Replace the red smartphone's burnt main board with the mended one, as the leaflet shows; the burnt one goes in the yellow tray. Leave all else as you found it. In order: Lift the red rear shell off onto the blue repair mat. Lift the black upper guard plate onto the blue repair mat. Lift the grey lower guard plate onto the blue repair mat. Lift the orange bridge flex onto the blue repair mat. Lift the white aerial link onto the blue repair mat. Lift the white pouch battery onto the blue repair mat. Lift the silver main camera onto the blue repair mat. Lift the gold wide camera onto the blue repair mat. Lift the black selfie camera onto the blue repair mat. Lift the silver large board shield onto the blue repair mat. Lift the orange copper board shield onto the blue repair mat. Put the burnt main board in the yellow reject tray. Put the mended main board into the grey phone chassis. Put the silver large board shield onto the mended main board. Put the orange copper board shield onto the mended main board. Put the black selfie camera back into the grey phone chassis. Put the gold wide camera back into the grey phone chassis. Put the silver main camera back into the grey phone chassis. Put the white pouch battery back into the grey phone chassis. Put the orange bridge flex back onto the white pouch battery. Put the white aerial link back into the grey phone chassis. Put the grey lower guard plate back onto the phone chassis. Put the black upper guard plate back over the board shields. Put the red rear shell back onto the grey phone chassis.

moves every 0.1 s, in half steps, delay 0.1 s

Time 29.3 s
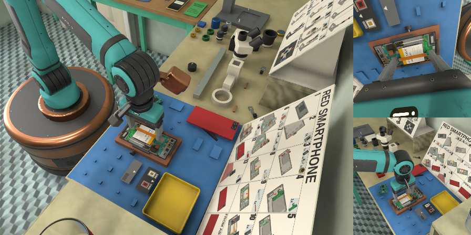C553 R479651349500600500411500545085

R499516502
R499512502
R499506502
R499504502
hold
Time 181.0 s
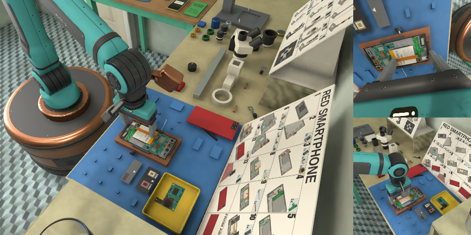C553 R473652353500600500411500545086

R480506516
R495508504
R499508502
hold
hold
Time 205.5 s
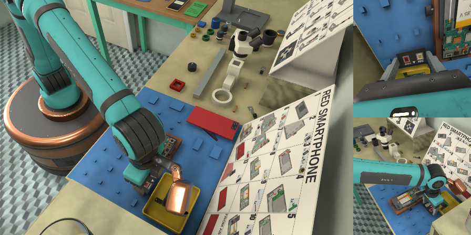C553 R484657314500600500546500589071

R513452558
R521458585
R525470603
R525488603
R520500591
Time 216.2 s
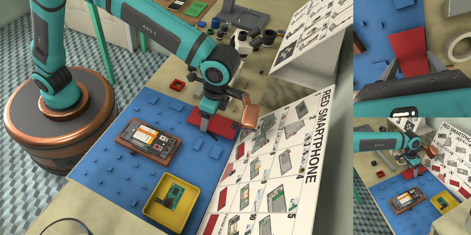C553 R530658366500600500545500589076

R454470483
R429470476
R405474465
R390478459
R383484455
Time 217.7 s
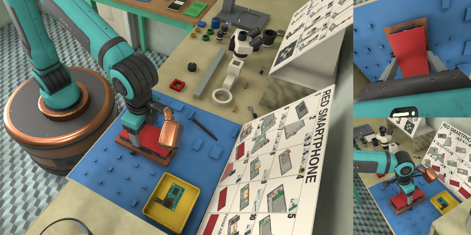C553 R479651347500600500545500589076

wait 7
R498502503500502500500
R498506503
R498508503
R499506502
hold
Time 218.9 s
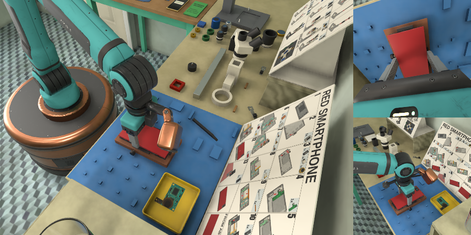C553 R478652347500600500546500589076

R499502502
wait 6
R501498503
hold
hold
R499498502500500500514
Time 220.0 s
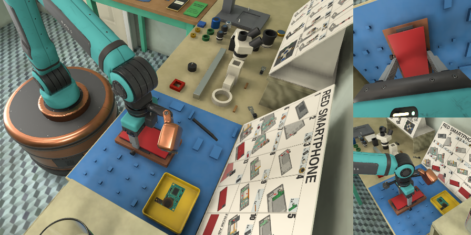C553 R478653347500600500546500589076

R499498502500500500505
hold
hold
R499492502
R499486502
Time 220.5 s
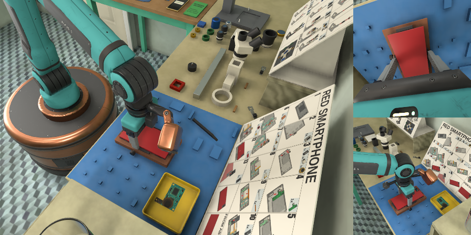C553 R478653347500600500546500589081

R495482493
R486484476
R476490457
R470498444
R474502453
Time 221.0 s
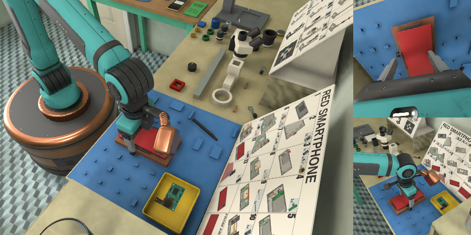C553 R476651342500600500546500589081

R483504472
R493506492
R498508499
R499506502
hold
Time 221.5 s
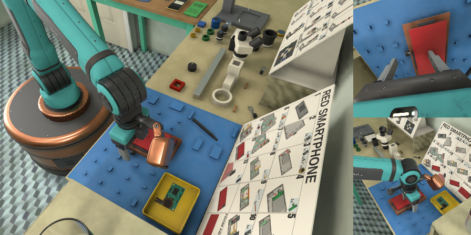C553 R473653337500600500546500589081

hold
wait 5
R499490502
R499478502
R496454507
R491434511500500500529
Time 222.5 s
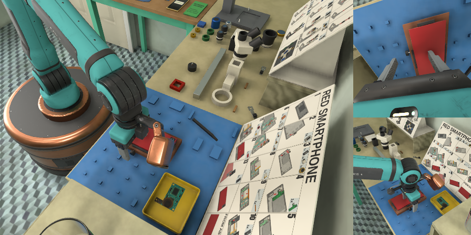C553 R473651337500600500546500589081

R483414522
R475404532
R470404541
R468412541
R474430534
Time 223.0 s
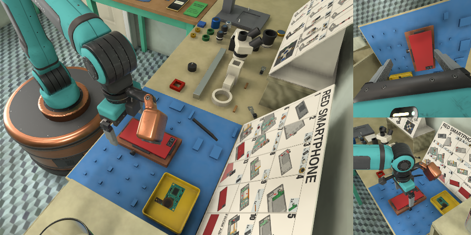C553 R469632342500600500546500589110

R481446526
R489468515
hold
hold
hold
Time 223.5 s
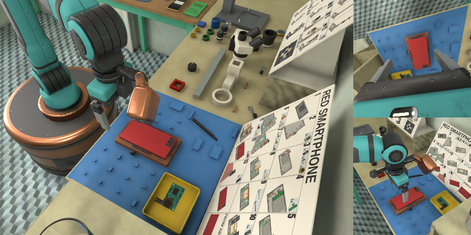C553 R465624346500600500546500589110

hold
hold
hold
hold
hold
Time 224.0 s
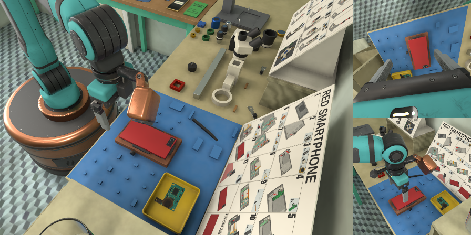C553 R465624346500600500546500589110

hold
hold
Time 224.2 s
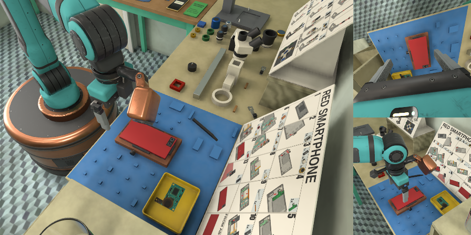C553 R465624346500600500546500589110

hold
hold
hold
hold
hold
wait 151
done
